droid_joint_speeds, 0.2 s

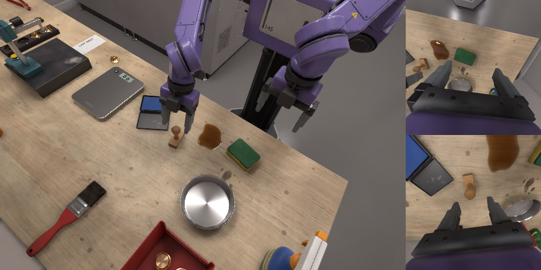R joints 122 -2 31 53 -10 -72 36, 677 -72 109, 24 5 -97, -20 98 0, 62. L joints 153 -1 13 80 20 -87 39, 550 161 212, 0 0 -100, 0 100 0, 94. Torso joints 730. Camera 959 185 647, -47 -27 -84, -59 81 7

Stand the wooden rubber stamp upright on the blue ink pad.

[0.00, 0.00, 0.00, 0.01, 0.00, 0.00, 0.00, 0.34, 0.00, 0.00, 0.00, 0.00, 0.00, 0.00, 0.00, 0.00, 0.000]
